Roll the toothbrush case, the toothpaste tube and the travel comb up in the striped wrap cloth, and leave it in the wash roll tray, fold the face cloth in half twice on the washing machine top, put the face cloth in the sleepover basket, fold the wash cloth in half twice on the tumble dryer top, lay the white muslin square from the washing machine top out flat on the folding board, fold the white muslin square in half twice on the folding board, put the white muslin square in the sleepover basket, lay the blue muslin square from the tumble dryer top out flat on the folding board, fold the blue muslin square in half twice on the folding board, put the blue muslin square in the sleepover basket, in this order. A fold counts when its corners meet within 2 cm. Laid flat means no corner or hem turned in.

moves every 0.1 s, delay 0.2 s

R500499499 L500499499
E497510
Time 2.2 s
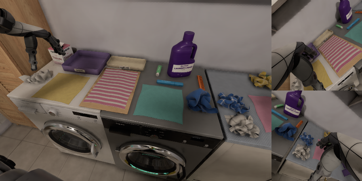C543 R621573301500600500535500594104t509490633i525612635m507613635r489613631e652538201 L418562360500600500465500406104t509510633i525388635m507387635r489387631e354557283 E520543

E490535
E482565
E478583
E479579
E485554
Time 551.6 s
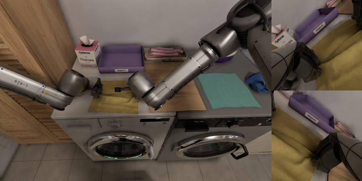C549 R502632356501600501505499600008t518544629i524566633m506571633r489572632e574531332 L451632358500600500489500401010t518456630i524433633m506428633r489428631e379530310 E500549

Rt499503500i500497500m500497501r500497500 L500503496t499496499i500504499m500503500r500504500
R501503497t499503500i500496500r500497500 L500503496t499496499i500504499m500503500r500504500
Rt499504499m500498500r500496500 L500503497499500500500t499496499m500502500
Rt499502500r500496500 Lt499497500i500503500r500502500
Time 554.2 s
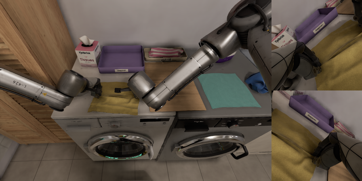C549 R502632355500600501505499600000t518546632i524560635m506559633r489557632e574531332 L450632357500600500489500401000t518454632i524440634m506440634r489441632e379530309 E500549

R500491499t501513494 L501490498t501488495r500501500
R501491499t501514494 L502490498t501487495
R501492499t501514494i498490496m500497499 L502492499t501487495
R501495499t501514495 L501495499t501487495
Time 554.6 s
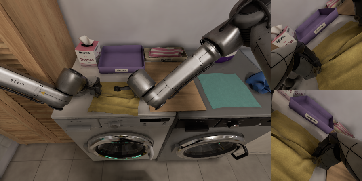C549 R502629355500600500505500600000t518546632i525560635m506559634r489556632e574529331 L450630356500600499489499401000t518454632i524440635m506441633r489442632e378528308 E500549

Rt501514495 Lt501487495
Rt501514494r500499500 Lt501487495i499510497r500501500
Rt501514494m499496499 Lt501487495
Rt501514494 Lt501487495m500503500
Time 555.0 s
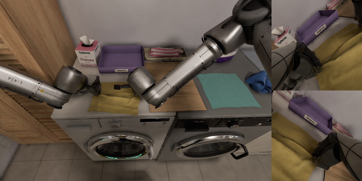C549 R502627355501600500505500600000t518547632i525560635m507559634r489556632e575528331 L450628356500600499489499401000t518453632i525440635m506441633r489443632e378526308 E500549

Rt501514494m500496499 Lt501487494i498510496
Rt501514494 Lt501487494m500503499r500501500
Rt501514494i498489496 Lt501486495i498511496m500503499
Rt501514494 Lt501486495
Rt501514494 Lt501486495
Rt501514494 Lt501486494m500504498r500501500
Rt501514494r500499500 Lt501485494
Rt501514494 Lt501485494
Rt501514494 Lt501485494
Rt501514494 Lt501486494i498512496
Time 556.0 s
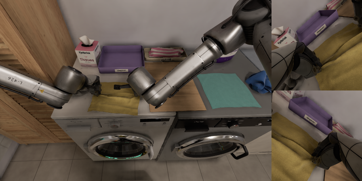C549 R502627355501600500505500600000t518547632i526560635m507558634r489554632e575528331 L450628356500600499489499401000t518453633i525440635m507441634r489445632e378526308 E500549

Rt501514494 Lt501486494
Rt501514494 Lt501485494
Rt501514494 Lt501485493m499505498r500501500
Rt501514494 Lt501485493
Rt501514494 Lt501485493
Rt501514494 Lt501485494
Rt501514494 Lt501485494
Rt501514494 Lt501485494
R501497498t501514494 L501497500t501485493
R502494496t501514494 L500493501t501485493
R502492495t501514494 L500490502t501485493
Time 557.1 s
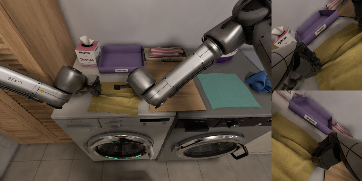C549 R502627355501600500505500600000t518547632i526560635m507558634r489554632e575528331 L450628356500600499489499401000t518453633i526441636m506442634r489446632e378526308 E500549

R502492496t501514494 L501490501t501485494
R501494497t501514494 L501494500t501485494
Rt501514494 L501497500t501485494
R501499499t501514494 Lt501485494
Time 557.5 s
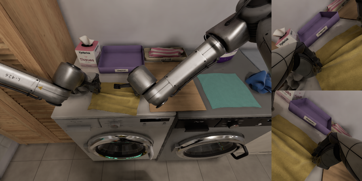C549 R502625354500600500505500600000t518547632i526560635m507558634r489554632e575526331 L450624357500600499489499401000t518453633i526441636m506442634r489446632e378524307 E500549

Rt501514494 Lt501485493
Rt501514494 Lt501485493
Rt501514494 Lt501485493
Rt501514494 Lt501485494
Rt501514494 Lt501485494
Rt501514494 Lt501485494
Rt501514494 Lt501485493
Rt501514494 Lt501485493
Rt501514494 Lt501485493
Rt501514494 Lt501485494
Rt501514494 Lt501485494
Rt501514494 Lt501485494
Rt501514494 Lt501485494
Rt501514494 Lt501485493
Rt501514494 Lt501485493
Rt501514494 Lt501485493
Rt501514494 Lt501485494
Rt501514494 Lt501485494
Rt501514494 Lt501485494
Rt501514494 Lt501485494
Rt501514494 Lt501485493
Rt501514494 Lt501485493
Rt501514494 Lt501485493
Rt501514494 Lt501485494
Rt501514494 Lt501485494
Rt501514494 Lt501485494
Rt501514494 Lt501485494
Rt501514494 Lt501485493
Rt501514494 Lt501485493
Rt501514494 Lt501485493
Rt501514494 Lt501485494
Rt501514494 Lt501485494
Rt501514494 Lt501485494
Rt501514494 Lt501485494
Rt501514494 Lt501485493
Rt501514494 Lt501485493
Rt501514494 Lt501485493
Rt501514494 Lt501485494
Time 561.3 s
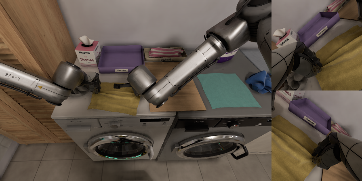C549 R502624353501600500505500600000t518547632i526560635m507558634r489554632e576525330 L450624357500600499489499401000t518453633i526441636m506442634r489446632e378524307 E500549

Rt501514494 Lt501485494
Rt501514494 Lt501485494
Rt501514494 Lt501485493
Rt501514494 Lt501485493
Rt501514494 Lt501485493
Rt501514494 Lt501485494
Rt501514494 Lt501485494
Rt501514494 Lt501485494
Rt501514494 Lt501485494
R501501499t500510496i498492497m500498499r500502500e498500500 L501501499501500500500t501489496i498508497m500502499r500498500
R501504498501500501500t500502499i498496498m499500500r500504500e498503501 L501503499t500497499i498504498m501501500r500496500
R500505495502501501500t498492502i499504500m500506501r500508500 L502505501502500499500t498508501i499497500m501495501r500492500
R499505492502503500500t498486502i500508500m500510501r500508499 L503506504503500499500t498514502i499492500m501491501r500489500
R499503493t497481501i500513500m501513500r500510499 L502505503t497518501i500487500m500487500r500491499
R500501496501501500500i500512500m500512500r500512500 Lt498514500i500487500m500488500r500491500
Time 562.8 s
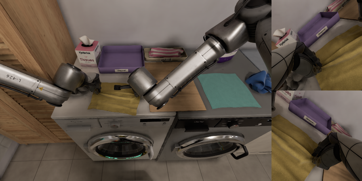C549 R502626353500600502506498600000t518545633i525560635m506559635r489558631e575526331 L451626358500600501489501401000t518454633i525441635m507441635r489442631e378526307 E500549

Rt499491500i500509500m500509500r500513501 Lt498510500i500490500m500490500r500490500
Lr500490501
hold
Lr500497500
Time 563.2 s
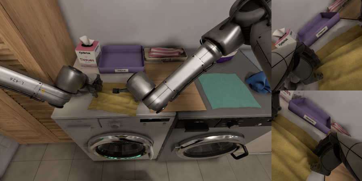C549 R502627351500600503508497600032t515527634i525575635m506575635r489573631e573528331 L451627359501600503489503401031t515473634i525426635m507426635r489429631e378528308 E500549

L501499499
hold
Rt500499500i500501500m500501500r500501500
R501497502500501500500t500498500i500502500m500502500r500502500 L502497504t500502500i500498500m500498500r500498500e506495504
R501495506500503500500 L502495509
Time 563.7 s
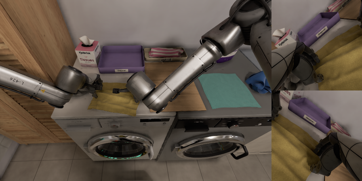C549 R502627351500600503508497600036t514525634i525576635m507577635r489577632e573528331 L451627359501600503489503401036t514475635i525423635m507423635r489423631e378528308 E500549

R501498508 L502498511500500501500
R501503508 L502502510
R501508505 L502508506
R501511501 L501511502
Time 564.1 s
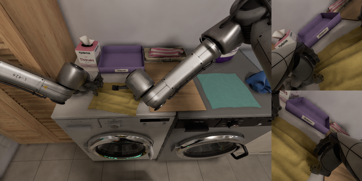C549 R502626354500600503511497599039t514523634i525578635m507579635r489579632e573527331 L451627363500600502489502401040t514477635i525422636m507421635r489421631e380526309 E500549

R500508499 L501508499
R500503499
L500499499
hold
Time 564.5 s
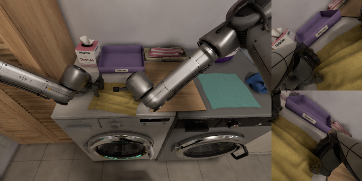C549 R501630355500600503511497599040t514523634i525578635m507579635r489579632e573531332 L452630364500600502489502401040t514477635i525422636m507421635r489421631e381529311 E500549

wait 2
R501500499 L501500499
R501502499 L501502499
R501503499 L501503499
R501504499 L501504499
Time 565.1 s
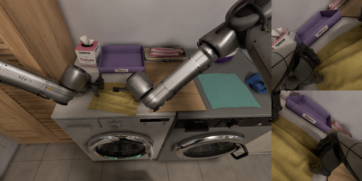C549 R501630355500600503511497599040t514523634i525578635m507579635r489579632e573531332 L452630364500600503489503401040t514477635i525422636m507421635r489421631e381529311 E500549

R501504499 L501504499
R501504499 L501505499
L501504499
hold
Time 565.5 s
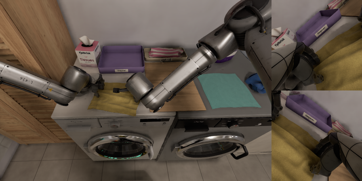C549 R501632355500600503511497599039t514523634i525578635m507579635r489579632e573532332 L452632364500600503489503401040t514477634i525422636m507421635r489421631e381531312 E500549

R501503500 L501503499
Rt500499500
Rt500499500
hold
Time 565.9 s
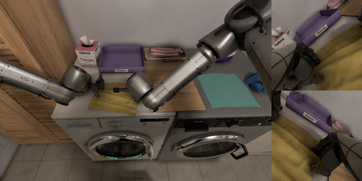C548 R501632356500600502510498599039t514523634i525578635m507579635r489579632e573532333 L452632364500600502489502401040t514477634i525422636m507421635r489421631e381530312 E500549

R501502499
Rt500499501 Lt500500499
hold
Rt499497501i500502500m500502500r500502500 Lt500502500i500498500m500498500r500498500
R501503500t499496500 L501502501t499503500i500497500
R501503501t499495500i500503500m500503500r500503500 L501502502t499504501i500497500m499496500r500497500
R501503502t499494500 L501503502t499506500i500497500m500496500r500496500
Rt499494500i500502500m500502500r500502500 L501503502m500497500r500497500
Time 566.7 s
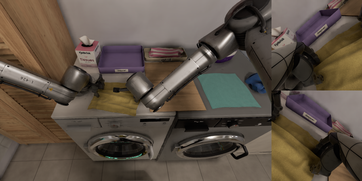C548 R501631356500600503511497599041t514522634i525580635m507580635r489580632e573532332 L452632365500600502489502401043t514479633i525420636m507420635r489419631e381531312 E500549

R502502501t499493500i500503500m500503500r500503500 L501503502t499506500i500496500m500496500r500496500
R502503501 L501503502i500497500m500498500r500498500
R501503501t499493500i500503500m500503500r500503500 Lt499507501i500495500m500495500r500495500
R501503501t499493500i500503500m500503500r500503500 L500503501t499505501i500498500m500497500r500498500
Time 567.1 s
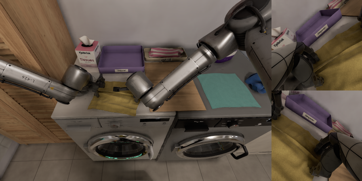C549 R502632357500600502511498599049t513518634i525583635m507583635r489583632e573532332 L452632366500600502489502401052t513484633i525416636m507416635r489415631e381531312 E500549

Rt499492501i500503500m500503500r500503500 L500503502t499508500i500495500m500494500r500495500
R501502500i500503500r500503500 L500503502t499506500i500498500m500498500r500498500
R501503501t499493500i500503500m500503500r500503500 L500503502t499508500i500495500m500496500r500495500
R501503501 Lt499507500i500496500m500497500r500496500
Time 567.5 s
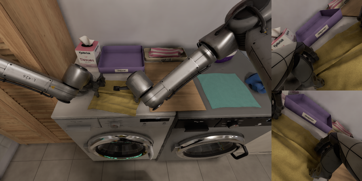C549 R502632358500600502511498599057t512513634i525586635m507587635r489587632e573532332 L452632367500600502489502401061t512488634i525412636m507411635r489411631e382530313 E500549

hold
Rt500498500 L501503499
Lt500502500
Rt500500501 Lt500498500i500501500m500501500r500502500
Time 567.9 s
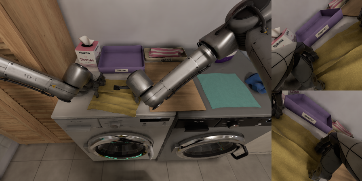C549 R502632358500600502511498599065t512508634i525589635m507589635r489590632e573532332 L452632368500600502489502401073t511495634i525407636m507407635r489406631e382530313 E500549

Lt500491500i500504500m500502500r500506500
Ri500499500 Lt501487500i500506500m500503500
Rt500505500i500497500m500499500r500497500 Lt501488500m500503500r500504500
Rt500510499i500495500m500497500r500494500 Lt500491500m500503500r500504500
Rt501514499i499493500m500496500 Lt500495500i500502500m500504500r500505500
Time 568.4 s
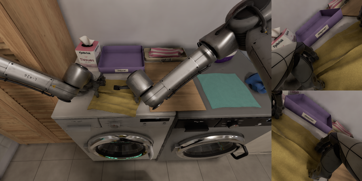C548 R502631358500600502511498599064t512510634i525589635m507590635r489590632e573532332 L452632368500600502489502401064t512491634i525411636m507409635r489411631e382531313 E500549

Rt501511499r500496500 Lr500505500
Rt500509500i500495500m500496500r500495500
Rt500504500m500495500r500494500 Lm500502500r500502500
Rt500502500r500495500 Lt500497500r500502500
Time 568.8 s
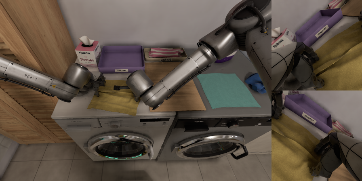C548 R502632358500600502511498599049t513519633i524582635m507586635r489583632e573532333 L452632368500600502489502401059t512488634i525414636m507413635r489417631e382531313 E500549

Ri500499500m500497500r500495500
Ri500499500m500498500
hold
Rt500501500r500499500
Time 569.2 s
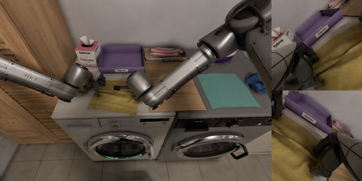C548 R502632358500600502511498599044t514520634i525579635m507581635r489576632e573533333 L452632368500600502489502401058t512488634i525414636m507414635r489419631e382531313 E500549

Rr500499500 Lt500498500
L500503501500500500500t500501500i500496500m500496500r500494500
L500503502t500499500i500497500r500493500
L501503502t499503500i500493500m500493500r500488500
Rt500500501 L501502502t500499501i500497500m500497501r500494500
L501502502t500502501i500495500m500494501r500494500
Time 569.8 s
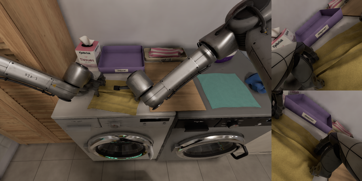C548 R502632358500600502511498599043t514520633i525578635m507580635r489574632e573533332 L452632369500600501489501401062t512490633i525412636m507412635r489414632e383530313 E500549

L501502502t500500501i500498500r500498500
Rt500501500r500499500 L500503502t500503500i500495500m500492500r500495500
Rm500499500 L500503502t499506500i500493500m500489500r500493500
Lt499510499i500491500m500486499r500491500
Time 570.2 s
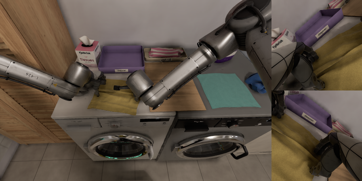C548 R502632358500600502511498599043t513520634i525578635m507580635r489574632e573532332 L452632370500600501489501401071t511493634i525406636m507407636r489406632e383530314 E500549

Lt499509499m500488499
Lt499507499m500492499
Lm499496500
Lm499499500
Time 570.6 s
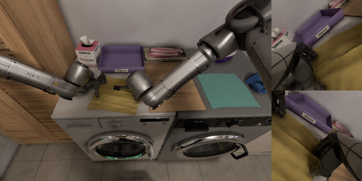C549 R502632358500600502511498599043t513520634i525578635m507579635r489574632e573532332 L452632370500600501489501401091t510502634i525397636m507393635r489397632e383531314 E500549

Lt500497501m500501501r500502500
R501501499 L501499498t500490501i500503500m500504501r500503500
R501495499 L500494498t501485502i500506501m500506501
R501491498 L500490497500501500500t501481501i500509501m500507501
R500491494500502500500t500499500i500502500m500502500r500504500 L499490491500504499500t500482500i499510501m500507500r500502500
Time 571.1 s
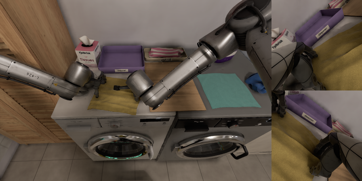C549 R502631358500600502511498599043t514520634i525578635m507579635r489574632e573532332 L452632370500600501489501401092t510502634i525397636m506391635r489398632e383530313 E500549

R500494490499503500500t500501500i500501500m500501500r500505500 L499493486500505499500t500486499i499509500m500506500r500503500
R499498490500503499500r500506500 L499498486500504500500t499507499i500493499m500500499r500500499
R501501503501499500500 L501500505500498500500t499508499i501494499m500501500r500502500
Rt500501500 Lt499504499i501499499m500504500r500505500
